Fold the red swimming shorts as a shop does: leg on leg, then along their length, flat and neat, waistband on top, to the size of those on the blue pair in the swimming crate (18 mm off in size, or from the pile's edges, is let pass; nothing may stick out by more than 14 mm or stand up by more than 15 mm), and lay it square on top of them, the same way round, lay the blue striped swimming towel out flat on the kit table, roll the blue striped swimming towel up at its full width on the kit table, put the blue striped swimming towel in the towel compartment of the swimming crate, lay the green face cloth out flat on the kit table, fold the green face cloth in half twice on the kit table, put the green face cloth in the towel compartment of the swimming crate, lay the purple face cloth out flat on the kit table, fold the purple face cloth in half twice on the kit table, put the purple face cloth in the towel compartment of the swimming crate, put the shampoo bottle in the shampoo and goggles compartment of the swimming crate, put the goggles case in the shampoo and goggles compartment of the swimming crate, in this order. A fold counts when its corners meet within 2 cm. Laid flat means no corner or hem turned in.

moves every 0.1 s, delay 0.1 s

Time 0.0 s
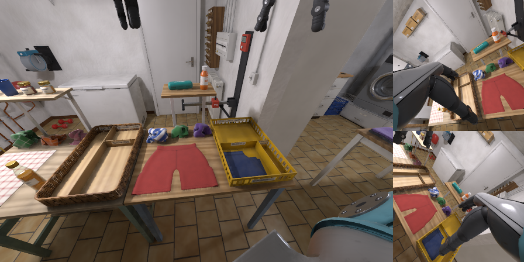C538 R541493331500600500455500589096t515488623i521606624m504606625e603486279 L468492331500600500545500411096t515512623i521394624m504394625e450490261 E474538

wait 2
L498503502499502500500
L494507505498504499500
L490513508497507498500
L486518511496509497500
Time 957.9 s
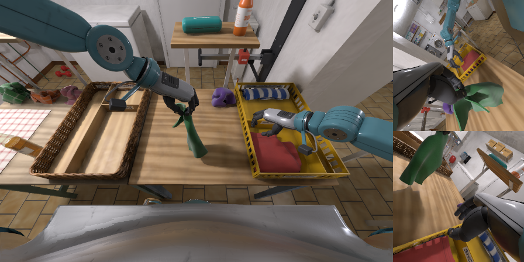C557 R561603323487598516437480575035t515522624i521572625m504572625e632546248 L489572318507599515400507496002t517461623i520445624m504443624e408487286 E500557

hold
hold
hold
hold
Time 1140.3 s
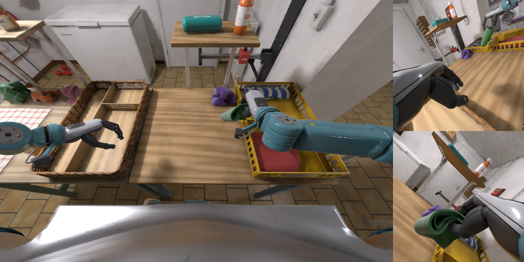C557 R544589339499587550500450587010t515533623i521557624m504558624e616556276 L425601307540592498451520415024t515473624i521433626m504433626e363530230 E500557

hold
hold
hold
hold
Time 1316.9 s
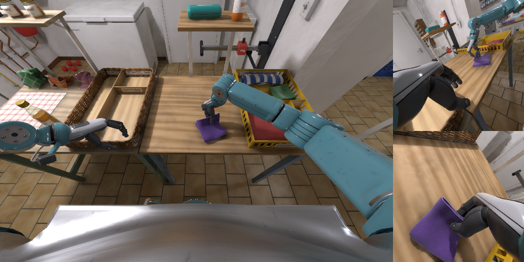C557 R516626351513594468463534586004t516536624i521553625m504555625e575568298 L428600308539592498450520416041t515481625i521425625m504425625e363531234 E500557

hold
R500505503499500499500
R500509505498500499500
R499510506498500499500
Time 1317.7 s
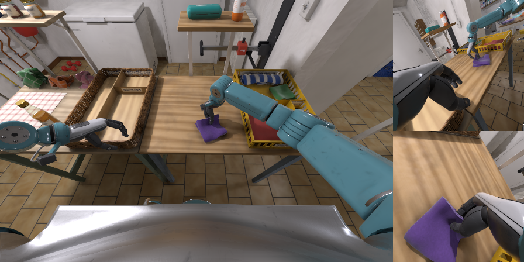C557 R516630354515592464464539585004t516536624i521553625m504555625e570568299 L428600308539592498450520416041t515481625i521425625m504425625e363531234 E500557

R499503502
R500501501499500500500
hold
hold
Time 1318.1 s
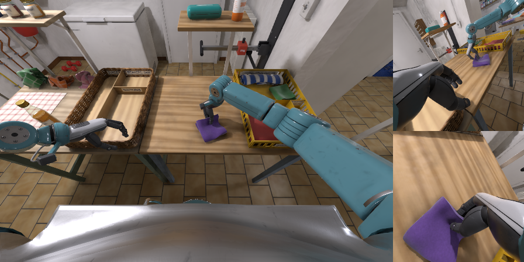C557 R516631354516591463464541584004t516536624i521553625m504555625e567568300 L428600308539592498450520416041t515481625i521425625m504425625e363531234 E500557

hold
R500501500502500501500
R501502499504500502500
R501503499505500502500
R501502498506500502500
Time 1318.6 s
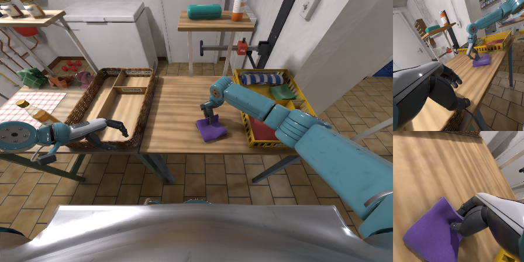C557 R516632354514593465464538585004t516536624i521553625m504555625e569569299 L428600308540592498450520416041t515481625i521425625m504425625e363531234 E500557

R500502498508500503500e517504494
R501502498510500504500
R501502499511500505500
R501502499512500505500
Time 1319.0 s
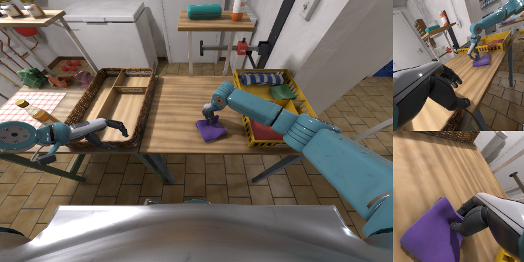C557 R516633354510597476462526589004t516536624i521553625m504556625e575571297 L428600308540592498450520416041t515481625i521425625m504425625e363531234 E500557

R501501499512500505500
R500501499511500505500
R499501500507500503500t500508498i499496498m500498499
R499501502503500501500t500501500i500502500m500502500
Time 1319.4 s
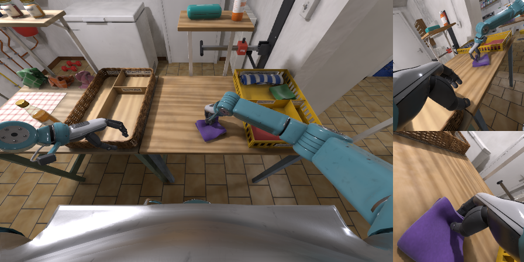C557 R516633354503600493461508592003t516536623i521554625m504556625e582575292 L428600308540592498450520416041t515481625i521425625m504425625e363531234 E500557

R498501504502500501500t499494501i500509500m500508500
R498501505t499496501i500506500m500504500
R498501505501500501500t499491501i500510500m500508500
R498501505502500501500t500495500i500503500m500502500
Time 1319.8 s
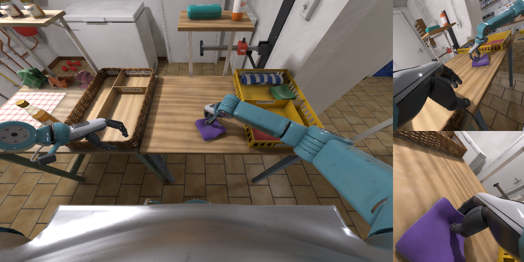C557 R515633356501600497461503592013t515533624i521561625m504561625e582575291 L428600308539592498450520416041t515481625i521425625m504425625e363531234 E500557

R498500505503500501500t500490500i500507500m500507500
R498500505504500501500t500495500i500501500m500502500
R498499505505500502500t500490499i500506500m500507500
R499499503505500502500t500486499i500510500m500510500
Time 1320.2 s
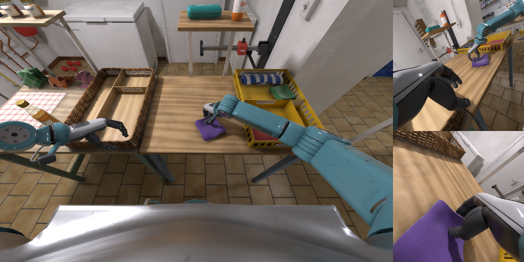C557 R514633358500600501461499592029t515524625i521567625m504567625e581576291 L428600308539592498450520416041t515481625i521425625m504425625e363531234 E500557

R500499502t500486499i500510500m500510500
hold
hold
Rt501498500
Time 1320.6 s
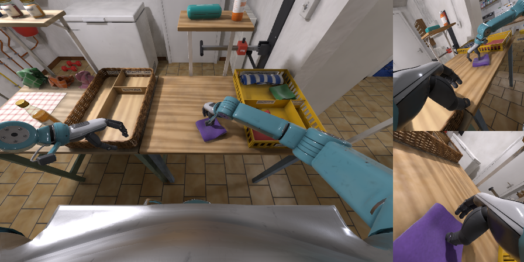C557 R514633359498600505461495592052t515510624i521577625m504577625e582577290 L428600308539592498450520416041t515481625i521425625m504425625e363531234 E500557

Rt501500500
Rt501502500
R500500500t500503501
R500494500t500504501
R500488500t500504501
R500487501t500504500
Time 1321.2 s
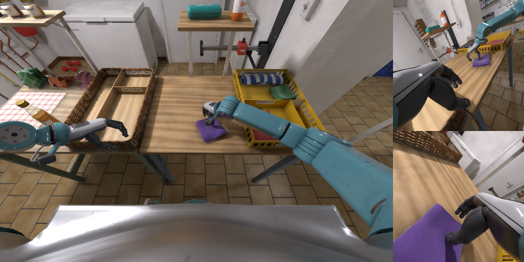C557 R514631359498600505461495592051t515512624i521578625m504578625e582576290 L428600308539592498450520416041t515481625i521425625m504425625e363531234 E500557

R500489501500499500500i500501500m500501500
R500492500500494500500
R501494499500489500500
R502496498500486500500
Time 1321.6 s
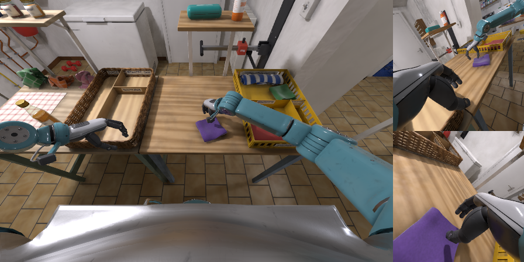C557 R514627359498600505455494589049t515515624i521578625m504579625e584574291 L428600308540592498450520416041t515481625i521425625m504425625e363531234 E500557

R502496497500485500500t500499500i500501500m500501500
R503496496499485500500
R504496496499485500500i500501500e510487504
R504497495499485500500t500499500
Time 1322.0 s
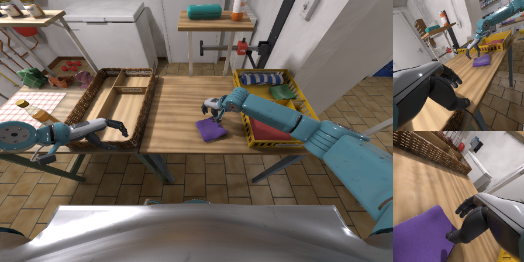C557 R515625358497600504437495578050t515514624i521579625m504580625e588571292 L428600308540592498450520416041t515481625i521425625m504425625e363531234 E500557

R505497495500485499500t500499500i500501500m500501500
R505497494500485499500t500499500
R505497494499485500500t500498500i500502500
R505498493499485500500
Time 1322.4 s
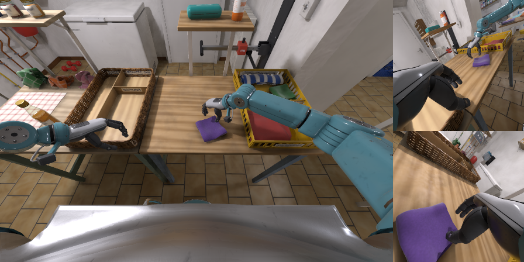C557 R517624355497600503422496562052t515514624i521580625m504580625e591566293 L428600308540592498450520416041t515481625i521425625m504425625e363530234 E500557

R505498494499485499500m500501500
R505498494499485499500
R504498494500485500500t500499500i500501500m500502500
R504499495500485500500
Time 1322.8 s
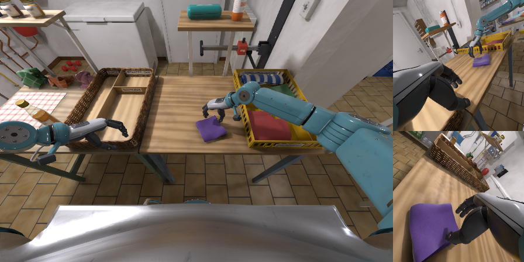C557 R519623352497600502409497541054t515512624i521581625m504582625e593564293 L428600308540592498450520416041t515481625i521425625m504425625e363530234 E500557

R504500495499485500500t500499500
R503499496499485499500
R503499497500486499500t500499500i500501500
R502499498500485499500
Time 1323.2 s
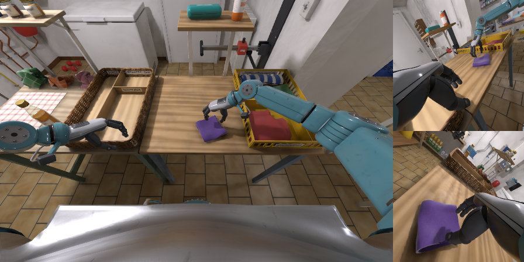C557 R520623351498600501403498522056t515511624i521582625m504583625e592564294 L428600308539592498450520416041t515481625i521425625m504425625e363530234 E500557

R501500498499486500500
R500500499499491500500
hold
hold
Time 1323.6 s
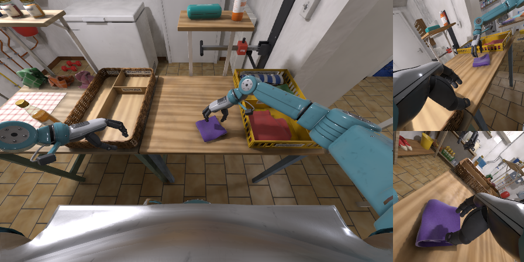C557 R521623350498600500400498506057t515511624i521583625m504583625e588564296 L428600308539592498450520416041t515481625i521425625m504425625e363530234 E500557

R495509499
R489517497
R488519496
R492516498
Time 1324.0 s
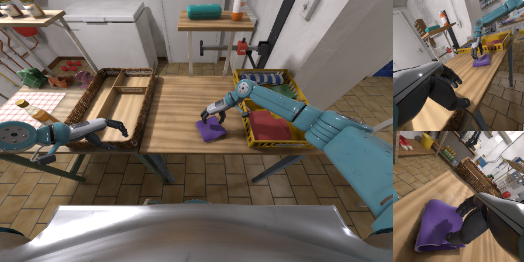C557 R518627349498600499400498506057t515511624i521583625m504583625e586566296 L428600308539592498450520416041t515481625i521425625m504425625e363530234 E500557

R497513499e495502500
R499512499
R500510501
R500508500500501500500
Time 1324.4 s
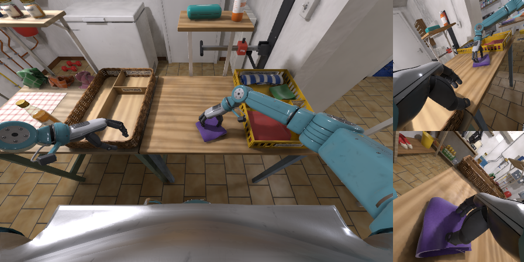C557 R517633349498600500400498507057t515511624i521583625m504583625e583568296 L428600308539592498450520416041t515481625i521425625m504425625e363531234 E500557

R500504499500506500500
R501503498500512500500m500501500
R503503497500515499500
R504502496500515499500
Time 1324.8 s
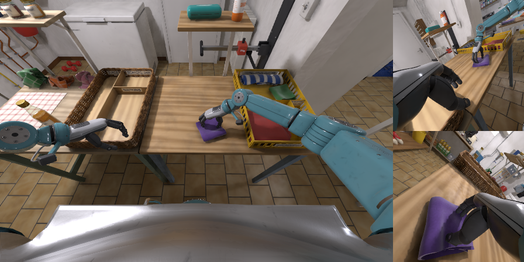C557 R517634349498600500402498520058t514511624i521583625m504584625e587569294 L428600308540592498450520416041t515481625i521425625m504425625e363531234 E500557

R504502496500515500500t502500501i499501501
R503503496500515500500
R503503496500515500500m501500501
R503503496499515500500t503499500
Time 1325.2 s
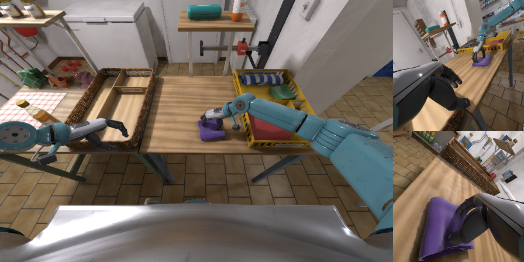C557 R518634348498600501408498538058t514511625i521583626m504584625e591569292 L428600308540592498450520416041t515481625i521425625m504425625e363531234 E500557

R503503496499515500500m501499500
R504503496500516500500t502502500m500498500
R504503496500516500500t501506499i500497499m499497499
R503503495499515500500t501509499i500495499m499496499
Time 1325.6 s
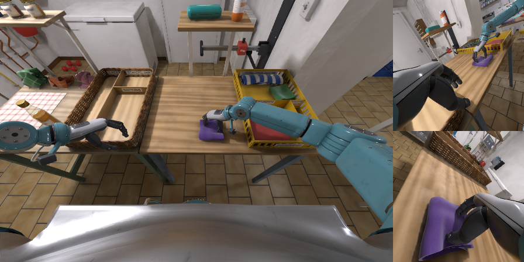C557 R519634346498600501418498557057t515512625i521583626m505584626e594570289 L428600308540592498450520416041t515481625i521425625m504425625e363531234 E500557

R503503496499515500500
R503503496500515499500t501504500i500497500m500496500e502507494
R503502496500515499500t501501500
R503502496500516500500
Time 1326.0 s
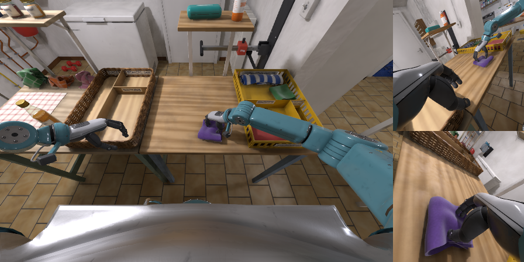C557 R520634345499600501432498573046t515519624i521580625m504581625e595572286 L428600308540592498450520416041t515481625i521425625m504425625e363531234 E500557

R503502497500516500500m500498500
R503503496500515500500m500498500
R503503496500515500500t501499500
R502502496499516500500t501498501
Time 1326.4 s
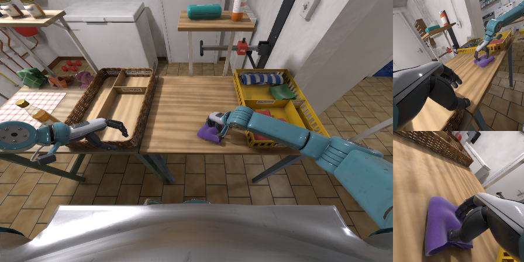C557 R521634344499600502449498586045t515519624i521579625m504579625e595576283 L428600308539592498450520416041t515481625i521425625m504425625e363531234 E500557

R503502496499516500500
R503503496500515499500
R503503496500515499500
R502503496500515500500
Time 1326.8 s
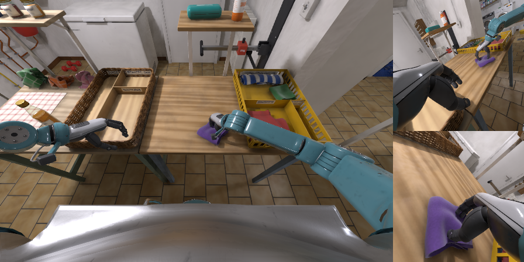C557 R522634342499600502472498596046t514518624i521579625m504579625e592581281 L428600308539592498450520416041t515481625i521425625m504425625e363531234 E500557

R503502496500516500500e492506498
R503502496499516500500
R503503496499515499500
R502503496500515499500
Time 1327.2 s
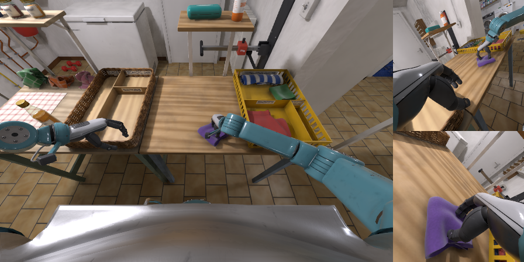C557 R522634341499600501491498600046t514518624i521579625m504579625e590583280 L428600308540592498450520416041t515481625i521425625m504425625e363531234 E500557

R502502496500516500500
R503503496500516500500
R503503496500515500500
R503503496499515500500
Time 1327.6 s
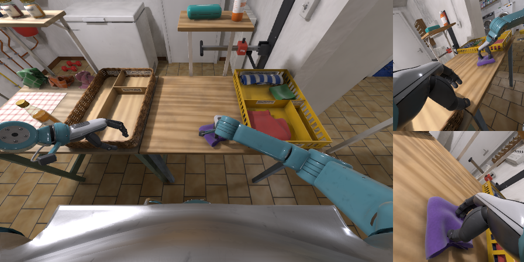C557 R523634340500600502513498599045t514518624i521579625m504579625e586586279 L428600308539592498450520416041t515481625i521425625m504425625e363531234 E500557

R503503496499515499500
R503503496500516499500
R502502496500516500500
R502502496500514500500
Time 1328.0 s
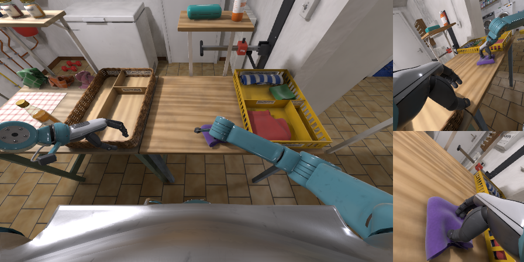C557 R524634339500600502534498594045t514518624i521579625m504579625e581589278 L428600308539592498450520416041t515481625i521425625m504425625e363531234 E500557

R502503497499509499500
hold
hold
R501502500500501500500
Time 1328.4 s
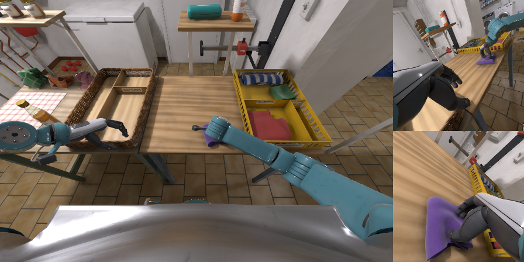C557 R525634338501600501543498590045t515518624i521579625m504579625e577590278 L428600308539592498450520416041t515481625i521425625m504425625e363531234 E500557

Rt501497500i500501500m500501500
Rt501494500i500504500m500504500
Rt501492500i500506500m500506501
Rt501492500
Rt500492500i500504500m500505501
Rt500493500i500503500
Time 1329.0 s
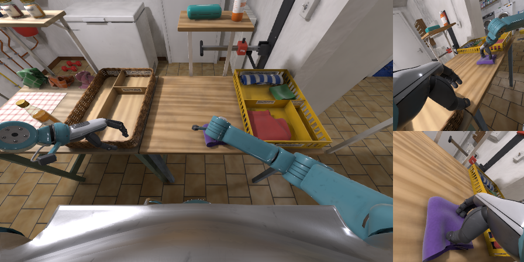C557 R525634338501600501544498590055t515513624i521583625m504582625e577590278 L428600308539592498450520416041t515481625i521425625m504425625e363531234 E500557

Rm500504500
Rt501494500i501503500m500505500
Rt501494500i501503500
R500501499t501494500i501504500m499505500
R500495499t500494500e503497504
R500489500m499504501
